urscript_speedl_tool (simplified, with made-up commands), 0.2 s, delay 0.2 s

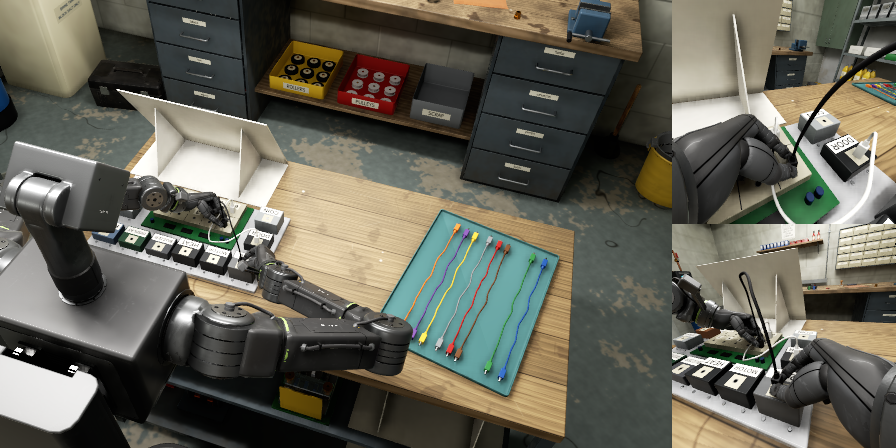R -173 1142 896, -68 69 25, 28 -7 96, 0, tips 16 33 104, 13 50 106, 6 38 53, -8 36 47, -18 35 43. L -244 1161 1050, 62 72 -32, -42 -4 -90, 1, tips 11 -29 105, 15 -47 107, 6 -37 53, -9 -37 47, -19 -35 42. Base. Camera 1214, 3 74 67, 100 -5 0

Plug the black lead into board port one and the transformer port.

right: speedl(in_tool([0.012, 0.002, -0.015, 0.00, 0.00, 0.00]), a=5)
right: rq_move(255)
right: set_thumb([0.000, 0.000, 0.000])
right: set_index([0.000, 0.000, 0.000])
right: set_middle([0.000, 0.000, 0.000])
right: set_ring([0.000, 0.000, 0.000])
right: set_little([0.000, 0.000, 0.000])
left: speedl(in_tool([-0.001, -0.002, 0.000, 0.00, 0.00, 0.00]), a=5)
left: rq_move(255)
left: set_thumb([0.004, -0.016, -0.009])
left: set_index([0.005, 0.013, -0.010])
left: set_middle([0.000, 0.000, 0.000])
left: set_ring([0.000, 0.000, 0.000])
left: set_little([0.000, 0.000, 0.000])
set_base([0.000, 0.000, 0.00])
